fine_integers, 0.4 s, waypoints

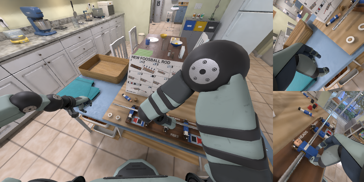R 353 -184 896, 25 -10 -96, -36 -93 0, 13, tips 13 21 105, 13 57 105, 5 38 53, -8 36 47. L 438 287 936, -1 0 -100, -94 35 1, 21, tips 12 -16 104, 12 -63 105, 5 -37 63, -9 -34 55. Base. Camera 133 0 1413, 68 -2 -74, -2 -100 0
35314,-18373,89602,30134,-5629,4077,1348,1291,2132,10458,1289,5719,10520,548,3761,5293,-832,3585,4685,43783,28710,93603,17898,-25694,-32,2101,1227,-1612,10428,1229,-6269,10525,502,-3676,6258,-866,-3411,5511,0,0,0

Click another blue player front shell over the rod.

36229,-21816,92355,30051,-5683,4270,2170,1302,1581,10455,1288,6242,10518,548,3710,5970,-828,3476,5350,43751,28712,93612,17899,-25701,-36,2137,1239,-1589,10429,1208,-6286,10525,494,-3724,6301,-867,-3424,5440,23,-4,0
